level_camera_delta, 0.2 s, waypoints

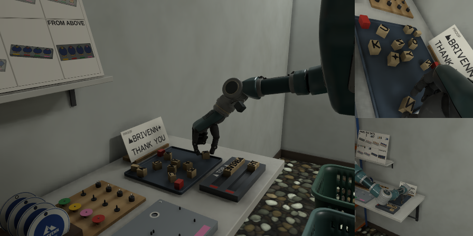R 82 380 880, 0 100 0, -99 0 -11, 17, tips 15 24 125, 15 69 126, 6 44 74, -10 40 66, -21 39 60. Base. Camera 412, -1 29 96, 100 3 0

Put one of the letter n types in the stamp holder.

R500503500500501500501t500500500i500500500m500500500r500500500l500500500 B500500500
